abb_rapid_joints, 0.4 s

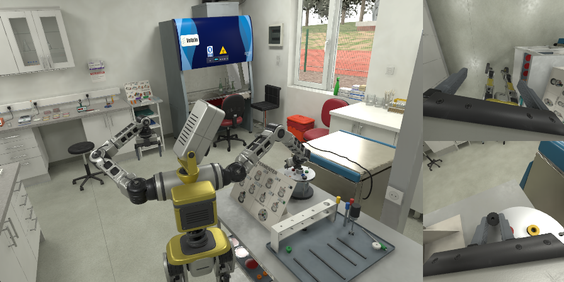R joints 147 54 122 75 68 56 58, 346 -672 175, 72 6 -70, 8 -100 0, 24. L joints 108 39 -74 98 -71 114 -115, 407 165 373, 0 0 -100, 0 -100 0, 110. Torso joints 486. Base. Camera -981 108 1004, 90 -20 -39, -24 -97 -7
T_ROB_R: MoveAbsJ [146.6,53.6,122.2,75.2,68.0,55.9,57.8], vmax, fine, tool0;
T_ROB_R: g_MoveTo 24.1;
T_ROB_L: MoveAbsJ [107.6,38.8,-74.0,98.1,-71.1,114.0,-114.6], vmax, fine, tool0;
T_ROB_L: g_MoveTo 110.0;
Set_torso [486.2];
Set_base [0.0,0.0,0.0];

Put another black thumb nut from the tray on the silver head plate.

T_ROB_R: MoveAbsJ [146.8,53.7,122.2,75.9,68.1,55.3,57.0], vmax, fine, tool0;
T_ROB_R: g_MoveTo 0.0;
T_ROB_L: MoveAbsJ [107.6,39.0,-73.9,98.2,-71.0,114.0,-114.6], vmax, fine, tool0;
